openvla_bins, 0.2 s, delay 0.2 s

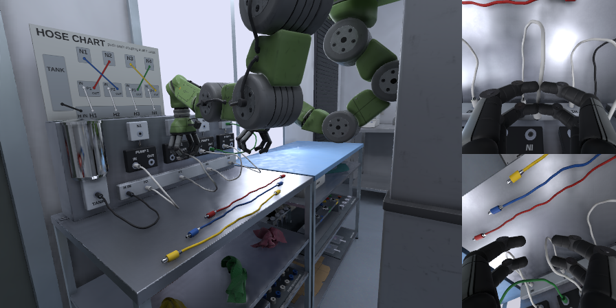R 86 -5 924, -13 95 28, -91 0 -42, 36, tips 18 -26 131, 18 26 131, -18 26 131, -18 -26 131. L -168 14 868, 6 98 17, -65 17 -74, 1, tips 19 9 131, 18 -8 131, -18 -6 129, -18 6 128. Base. Camera 1163, -5 -98 -18

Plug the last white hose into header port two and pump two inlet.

128 128 128 128 130 128 73 128 128 128 128 128 128 128 128 128 128 128 128 123 132 134 128 128 128 1 128 128 128 128 128 128 128 128 128 128 128 128 128 128 128
